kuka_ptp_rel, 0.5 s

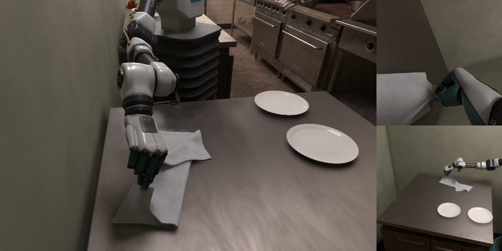R joints 31 52 47 29 -42 -13, 459 -778 89, 0 -41 -91, 93 -33 14, 0, tips 14 38 125, 16 53 126, 6 45 63, -10 43 56, -22 42 51. Torso joints 431. Camera 766 -1051 487, -48 69 -54, 82 58 0

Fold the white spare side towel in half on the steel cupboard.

PTP_REL {A1 -4.33, A2 2.51, A3 2.50, A4 3.33, A5 0.57, A6 1.12}
